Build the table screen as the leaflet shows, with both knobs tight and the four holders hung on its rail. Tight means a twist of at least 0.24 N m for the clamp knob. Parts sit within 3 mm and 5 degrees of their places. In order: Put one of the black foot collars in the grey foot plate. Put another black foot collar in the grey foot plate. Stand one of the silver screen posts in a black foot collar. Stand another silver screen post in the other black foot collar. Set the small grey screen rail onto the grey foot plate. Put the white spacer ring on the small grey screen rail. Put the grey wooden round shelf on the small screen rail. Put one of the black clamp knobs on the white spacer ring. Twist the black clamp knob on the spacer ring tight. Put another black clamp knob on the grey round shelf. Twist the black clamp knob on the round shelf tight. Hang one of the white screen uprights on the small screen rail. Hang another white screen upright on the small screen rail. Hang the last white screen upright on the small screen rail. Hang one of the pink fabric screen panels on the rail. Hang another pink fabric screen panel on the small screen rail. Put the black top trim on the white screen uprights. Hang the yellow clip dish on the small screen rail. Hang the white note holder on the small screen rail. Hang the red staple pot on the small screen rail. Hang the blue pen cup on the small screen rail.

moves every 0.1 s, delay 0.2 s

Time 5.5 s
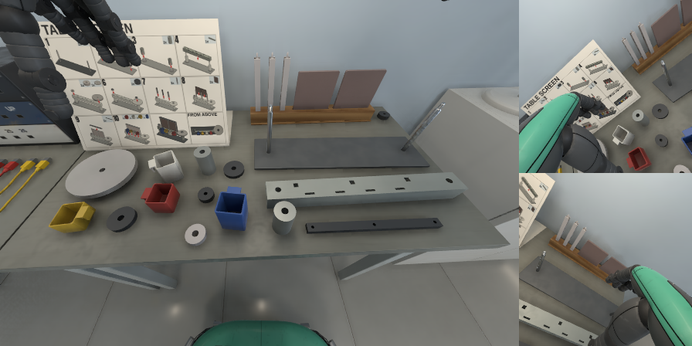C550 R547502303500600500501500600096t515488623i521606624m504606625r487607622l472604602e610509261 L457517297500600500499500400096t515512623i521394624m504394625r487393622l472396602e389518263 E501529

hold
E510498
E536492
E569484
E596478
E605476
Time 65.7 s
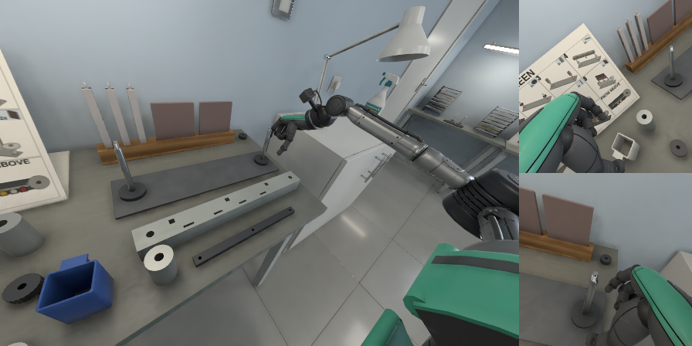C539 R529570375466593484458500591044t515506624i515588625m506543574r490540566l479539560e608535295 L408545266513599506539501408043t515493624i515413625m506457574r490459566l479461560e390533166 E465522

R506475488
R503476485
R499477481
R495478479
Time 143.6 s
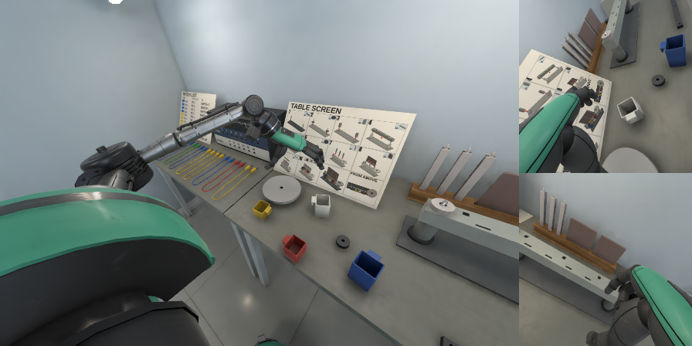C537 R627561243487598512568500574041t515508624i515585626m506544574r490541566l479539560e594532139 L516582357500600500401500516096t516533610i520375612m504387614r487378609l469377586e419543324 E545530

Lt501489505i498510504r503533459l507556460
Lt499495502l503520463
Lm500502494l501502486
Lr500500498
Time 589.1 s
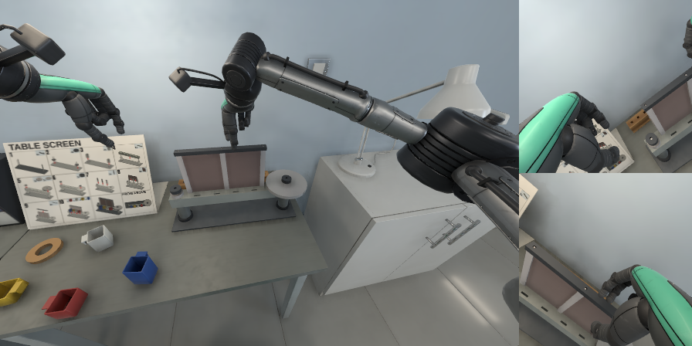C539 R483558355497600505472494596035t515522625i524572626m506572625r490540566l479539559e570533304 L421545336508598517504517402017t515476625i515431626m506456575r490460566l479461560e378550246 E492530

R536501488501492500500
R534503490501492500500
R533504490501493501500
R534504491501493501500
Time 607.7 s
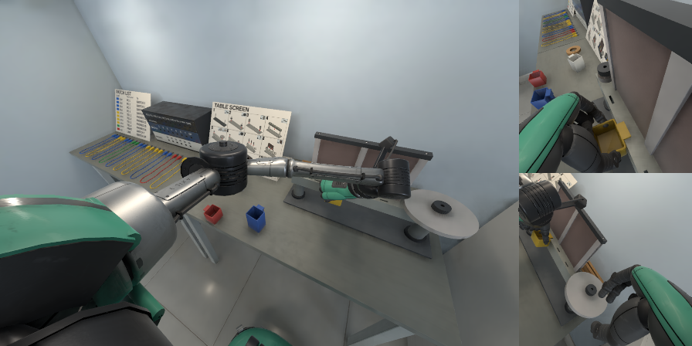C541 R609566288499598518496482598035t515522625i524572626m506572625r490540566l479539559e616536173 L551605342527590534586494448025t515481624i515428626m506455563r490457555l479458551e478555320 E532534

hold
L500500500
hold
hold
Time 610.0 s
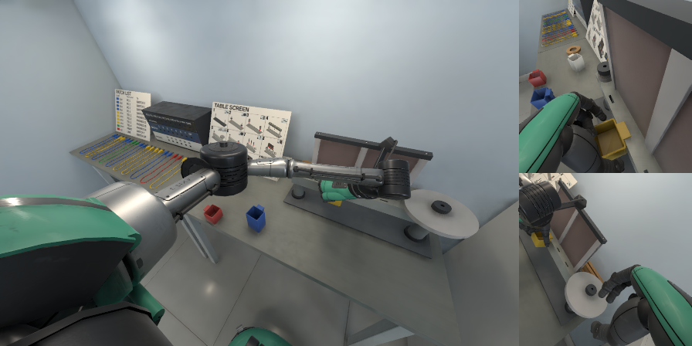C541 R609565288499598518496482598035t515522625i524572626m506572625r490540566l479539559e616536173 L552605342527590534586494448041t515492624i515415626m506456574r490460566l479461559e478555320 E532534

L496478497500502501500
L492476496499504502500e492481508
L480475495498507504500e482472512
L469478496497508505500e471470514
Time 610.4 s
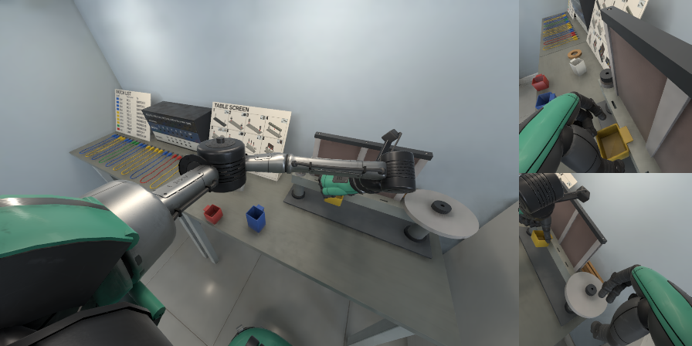C541 R609566288499598518496482598035t515522625i524572626m506572625r490540566l479539559e616536173 L550598342526591533585495447044t515494624i515413626m506456574r490460566l479461559e477553320 E532534

L464485498496510506500e466479512
L465493503496511507500e466488508
L467497507496512508500e466492506
L468499510495512508500e466492504
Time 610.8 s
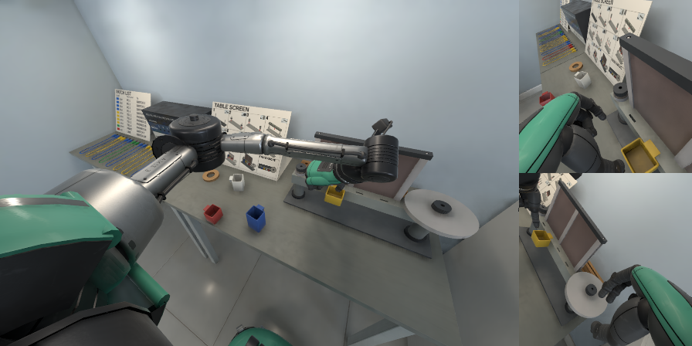C541 R609565288499598518496482598035t515522625i524572626m506572625r490540566l479539559e616536173 L538591340524594526577498437044t515494624i515413626m506456574r490460566l479461559e467543326 E532534

L468500512495512508500e465493502
L468498514496512508500e465492500
L468499516496513508500e465492498
L468500517496513508500e465493496
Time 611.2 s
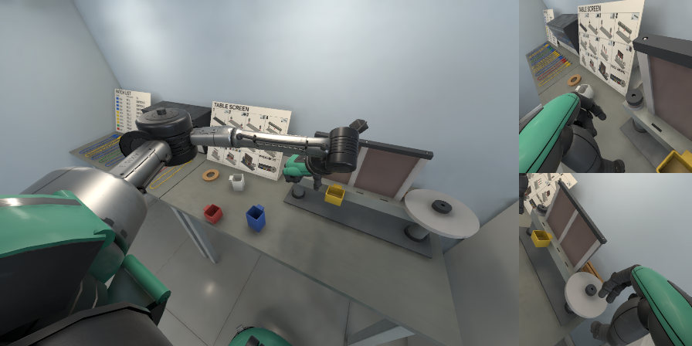C541 R609565288499598518496482598035t515522625i524572626m506572625r490540566l479539559e616536172 L525590344517597517565502424044t515494624i515413626m506456574r490460566l479461559e452539327 E532534

L468498518496512508500
L468499518496512508500
L469500518496513508500
L470499519496513508500
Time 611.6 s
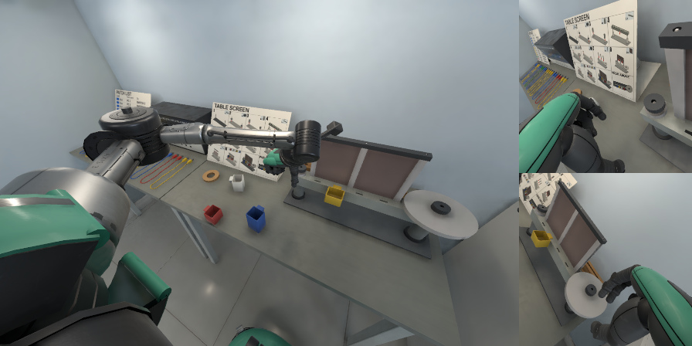C541 R609566288499598518496482598035t515522625i524572626m506572625r490540566l479539559e616536173 L511591351508599509550503414044t515494624i515413626m506456574r490460566l479461559e437537326 E532534

L470500520496511507500
L470502521496510506500
L469505523497510506500
L469507525497510506500
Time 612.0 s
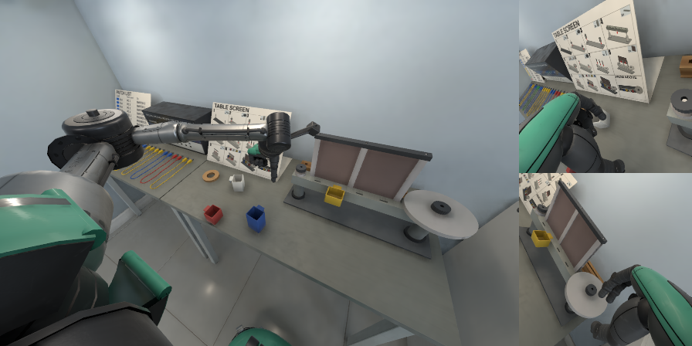C541 R609566288499598518496482598035t515522625i524572626m506572625r490540566l479539559e616536173 L500591358499600503536503407044t515494624i515413626m506456574r490460566l479461559e425536322 E532534

L469510526497509506500e480498490
L469512526497509506500
L470514525497510505500
L471516524497510505500
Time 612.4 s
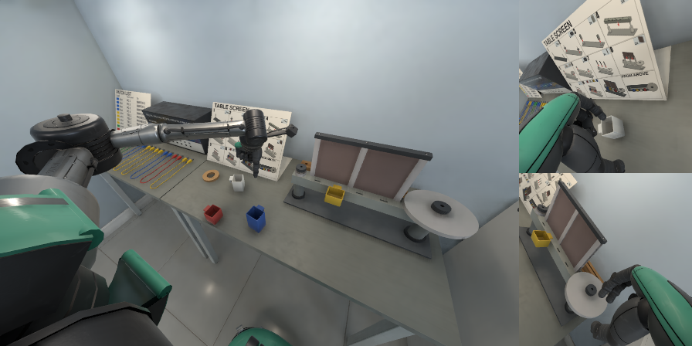C541 R609566288499598518496482598035t515522625i524572626m506572625r490540566l479539559e616536173 L487593367491600498523500403044t515494624i515413626m506456574r490460566l479461559e416536318 E532534

L474518522497509506500
L477518521498509506500
L482519518498509505500
L485521515498508504500
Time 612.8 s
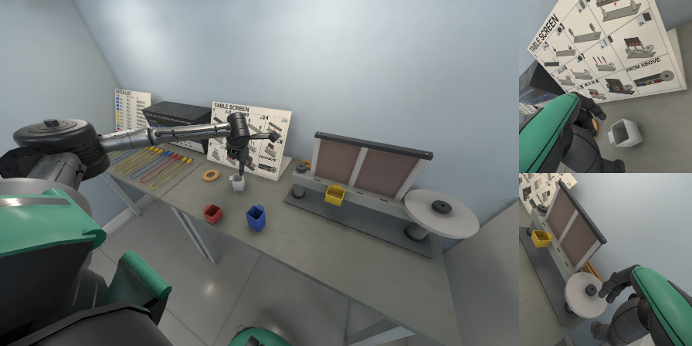C541 R609565288499598518496482598035t515522625i524572626m506572625r490540566l479539559e616536173 L474601378481598495507496400044t515494624i515413626m506456574r490460566l479461559e411536315 E532534

L490523510499506503500
L492525507499503502500
L495522505500502501500
L497516503500501501500e504501502
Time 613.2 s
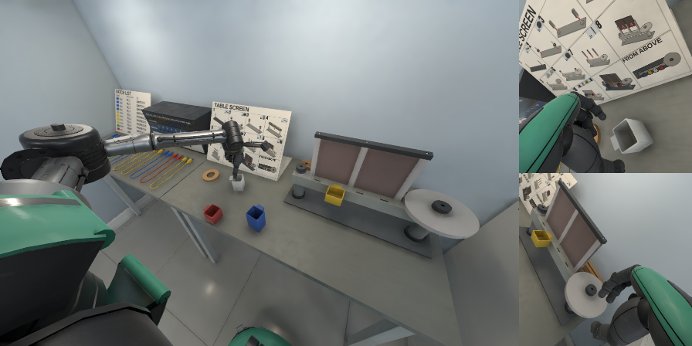C541 R609565288499598518496482598035t515522625i524572626m506572625r490540566l479539559e616536173 L468610384475597494498494400044t515494624i515413626m506456574r490460566l479461559e411538315 E532534

L499508501
hold
hold
hold
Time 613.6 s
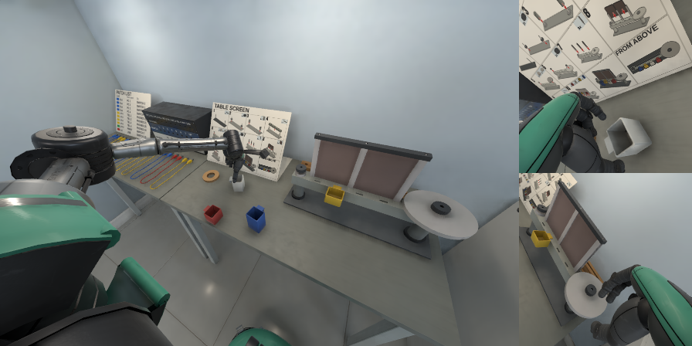C541 R609566288499598518496482598035t515522625i524572626m506572625r490540566l479539559e616536173 L467616385474596494496493400044t515494624i515413626m506456574r490460566l479461559e413540316 E532534

L500500500t500497500i500502500
L500502501i500501500
L500504501t500493500i500506500m500500499r500500499l500500499
L501505500t500498500i500502500m500500501r500499500l500500501
L501505500t500496500i500504500m500500499l500500499
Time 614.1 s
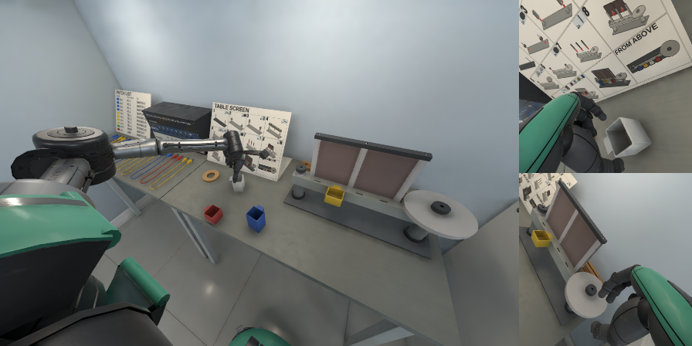C541 R609566288499598518496482598035t515522625i524572626m506572625r490540566l479539559e616536173 L467617386474596494496493400041t515491624i515414626m506456574r490460566l479461559e413540316 E532534

L500505500t500501500i500499500m500500501r500500501l500500501
L500505500
L500506500
L501506500
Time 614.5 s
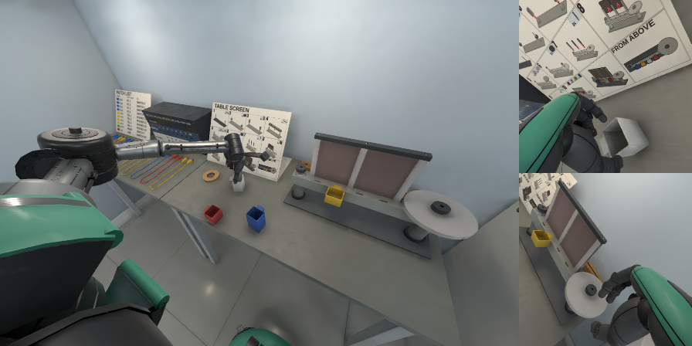C541 R609566288499598518496482598035t515522625i524572626m506572625r490540566l479539559e616536173 L467619386474596494497493400036t515488624i515418626m506456574r490460566l479461560e413541316 E532534

L501506500
L501505500
L500504500
L499503500
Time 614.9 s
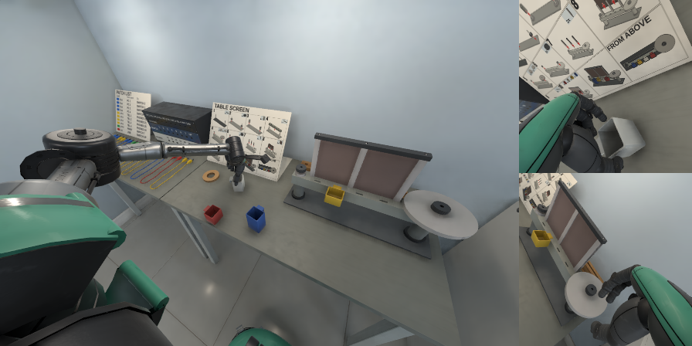C541 R609566288499598518496482598035t515522625i524572626m506572625r490540566l479539559e616536173 L467621386474596494496493400038t515489624i515417626m506456575r490460566l479461560e414542317 E532534

L499502500
hold
hold
hold
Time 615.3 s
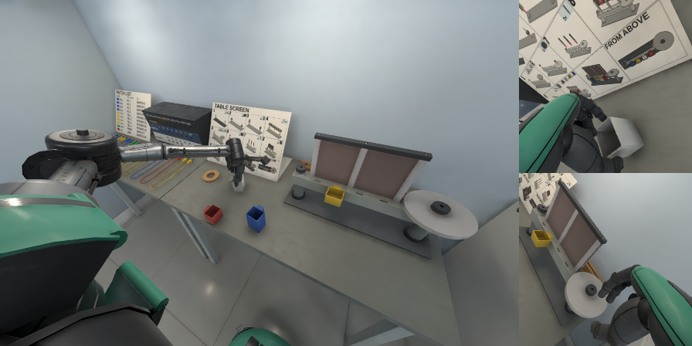C541 R609566288499598518496482598035t515522625i524572626m506572625r490540566l479539559e616536173 L467623386474596494496493400038t515489624i515417626m506456575r490460566l479461560e415542317 E532534

Lt500495500i500504500
hold
Lt500495500i500504500
Lt500496500i500505500
Li500505500
Lt500499500i500502500
Lt500495499i500505499m500500498r500500498l500500498
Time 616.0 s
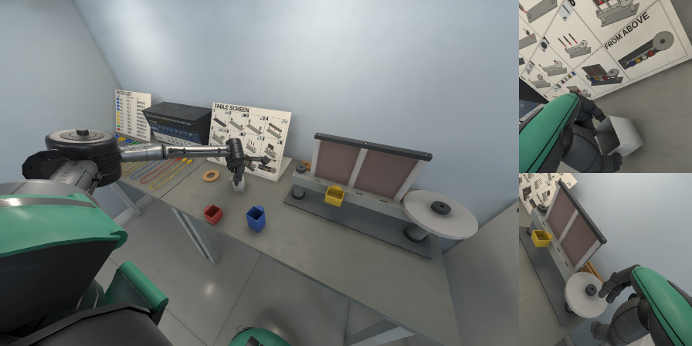C541 R609566288499598518496482598035t515522625i524572626m506572625r490540566l479539559e616536173 L467623386474596494496493400030t515485624i515422626m506456575r490460566l479461560e415542317 E532534

Lt501491499i501508499m500500497r500500497
Lm500500497r500500497l501500497
Lt501491499i501509499m500500497r500500497
Lt500491499m500500497r500500497l501500497
Lm500500497r500500497
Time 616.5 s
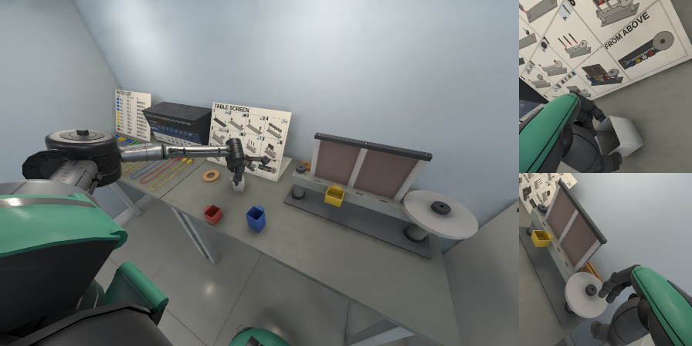C541 R609566288499598518496482598035t515522625i524572626m506572625r490540566l479539559e616536173 L467623386474596494496493400029t515484624i515423626m506456572r490460564l479461558e415542317 E532534

Lm500500497r500500497l500500498
L500496500m500500497r500499497l500500498
L500489500
L501482499500501500500t501491499m500500497r500499497l500499498
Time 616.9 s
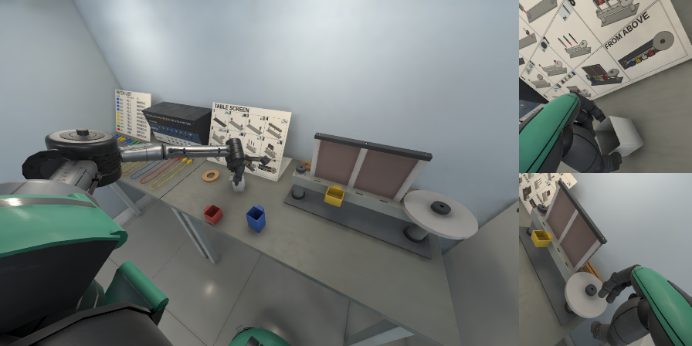C541 R609566288499598518496482598035t515522625i524572626m506572625r490540566l479539559e616536173 L467623386474596494496493400029t515484624i515423626m506456568r490460560l479461555e415542317 E532534

L502477498500502500500
L504477496500506500500
L507479493500510500500m500499498r500499499l500499499
L511481489500513500500
